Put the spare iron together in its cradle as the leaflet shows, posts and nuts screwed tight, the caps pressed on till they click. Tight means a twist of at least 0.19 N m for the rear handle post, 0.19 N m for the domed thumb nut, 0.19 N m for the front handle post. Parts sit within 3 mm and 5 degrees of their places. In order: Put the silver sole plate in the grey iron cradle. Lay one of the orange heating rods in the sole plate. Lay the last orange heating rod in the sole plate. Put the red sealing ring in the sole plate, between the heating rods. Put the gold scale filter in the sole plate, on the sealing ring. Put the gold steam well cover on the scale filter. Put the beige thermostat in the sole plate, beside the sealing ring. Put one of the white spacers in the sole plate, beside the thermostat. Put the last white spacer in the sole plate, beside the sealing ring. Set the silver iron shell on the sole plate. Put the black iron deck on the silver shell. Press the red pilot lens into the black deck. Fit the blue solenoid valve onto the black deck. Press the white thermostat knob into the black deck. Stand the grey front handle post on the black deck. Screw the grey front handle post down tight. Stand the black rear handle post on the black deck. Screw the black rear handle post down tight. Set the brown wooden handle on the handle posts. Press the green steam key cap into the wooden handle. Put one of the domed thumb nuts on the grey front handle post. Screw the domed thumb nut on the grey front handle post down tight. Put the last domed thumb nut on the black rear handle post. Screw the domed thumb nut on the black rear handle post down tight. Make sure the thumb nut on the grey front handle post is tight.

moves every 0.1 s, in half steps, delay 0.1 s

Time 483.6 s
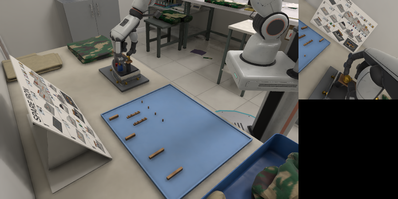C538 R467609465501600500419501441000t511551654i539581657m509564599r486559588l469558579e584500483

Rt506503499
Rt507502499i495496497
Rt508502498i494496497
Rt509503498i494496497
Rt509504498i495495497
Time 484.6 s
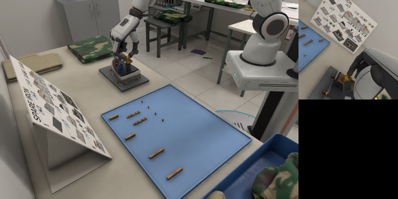C538 R467609466501600500419501441009t523545655i525586657m509564599r486559588l469558579e584500483

Rt497497500i503503499
Rt491500500i508500500
Rt487503500i512496500
Rt488506500i512494500
Rt494506500i506494500
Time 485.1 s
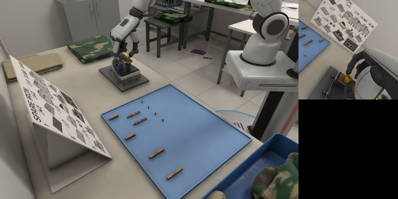C538 R468609465501600500419501441011t512543655i536587657m509564599r486559588l469558579e584500483

Rt500507499i499494498
Rt505508499i495492498
Rt505508498i495492497
Rt505504499i496494498
Rt506503499i496495497
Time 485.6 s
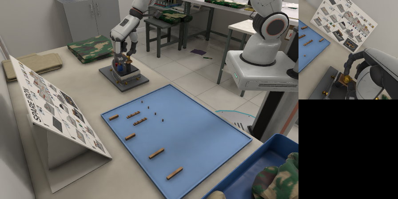C538 R468609465501600500419501441000t511551654i538581657m509564599r486559588l469558579e584500483

R502500502t507503499i496496497
Rt508503498i495496497
Rt508503498i494496497
Rt509503498i494496497
Rt509504498i495495497
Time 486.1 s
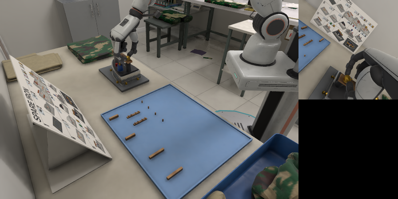C538 R467609465501600500419501441005t517547655i531584657m509564599r486559588l469558579e584500483

Rt508505498i496494497
hold
Rt502497500i499502500
Rt500495500i500505500
Rt498495500i501504500
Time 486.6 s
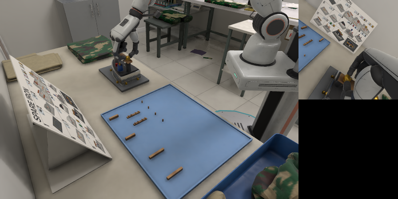C538 R467609466501600500419501441010t524544655i526586657m509564599r486559588l469558579e584500483

Rt494498500i506502500
Rt489502500i511498500
Rt487505500i513495500
Rt490506500i508494500
Rt498507500i502494499
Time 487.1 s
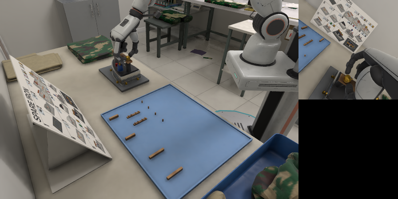C538 R468609465501600500419501441009t511544655i539586657m509564599r486559588l469558579e584500483

Rt504508499i497492498
Rt506509498i495492497
Rt505506499
Rt505504499i496495498
Rt506503498i495496497
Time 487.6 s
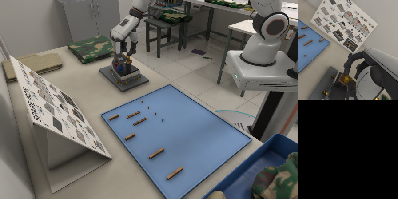C538 R468609465501600500419501441000t512551655i538581657m509564599r486559588l469558579e584500483

Rt507503498i494496497
Rt508503498i494496497
Rt508503498i494496497
Rt509504498i495495497
Rt508505497i496495497
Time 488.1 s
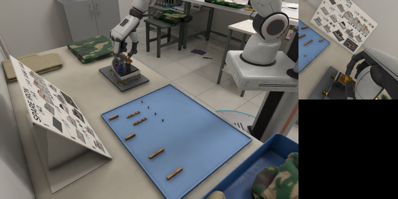C538 R467609465501600500419501441006t519546655i530584657m509564599r486559588l469558579e584500483

Ri497494497
Rt502499500i498501500
Rt501495500i499504500
Rt500495500i500505500
Rt496497500i504503500
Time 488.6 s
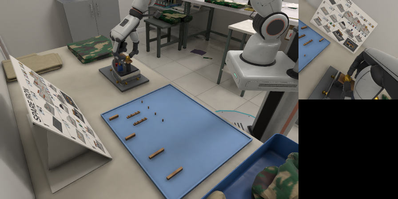C538 R468609465501600500419501441012t524542655i525588657m509564599r486559588l469558579e584500483

Rt490501500i509499500
Rt487505500i513495500
Rt489506500i511494500
Rt495506500i505494499
Rt501507499i498493498
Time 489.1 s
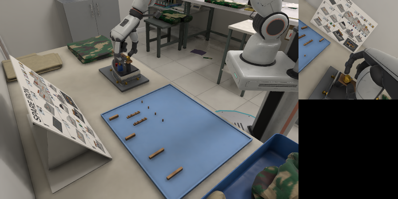C538 R468609465501600500419501441007t509546655i540584657m509564599r486559588l469558579e584500483

Rt505508498i495492497
Rt506507499i495493498
Rt505504499i496495498
Rt506503499i496495498
Rt507503498i495496497
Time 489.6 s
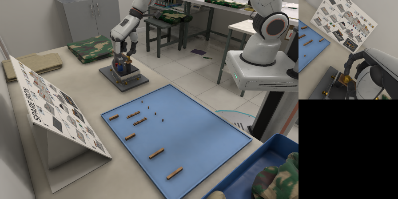C538 R468609465501600500419501441001t512550655i537581657m509564599r486559588l469558579e584500483

Rt508503498i495496497
Rt508503498i494496497
Rt509504498i495495497
Rt509505498i495495497
Ri496494497
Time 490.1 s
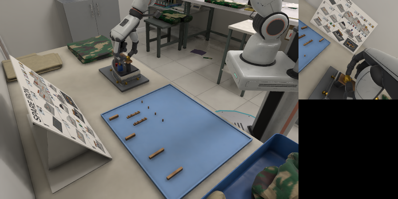C538 R467609465501600500419501441007t520546655i529585657m509564599r486559588l469558579e584500483

Rt503499500i497500500
Rt501497500i499503500
Rt501495500i500505500
Rt498496499i502503499
Rt493499500i507501500
